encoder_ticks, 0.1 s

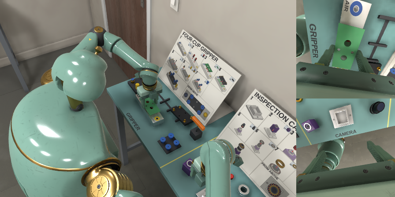R joints 131 78 -105 130 145 -120 93, 376 -333 996, -1 0 -100, 0 -100 0, 110. L joints 108 43 -109 113 -117 89 -50, 468 183 859, 1 0 -100, 100 -6 1, 57. Torso joints 247. Base. Camera 30 -563 1828, 34 59 -73, 87 -50 0
3543,2930,849,3522,3696,688,3102,110,3281,2533,808,3328,711,3058,1475,57,247,0,0,2048

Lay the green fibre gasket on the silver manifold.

3544,2930,849,3522,3696,688,3102,110,3278,2542,805,3328,709,3053,1469,48,247,0,0,2048
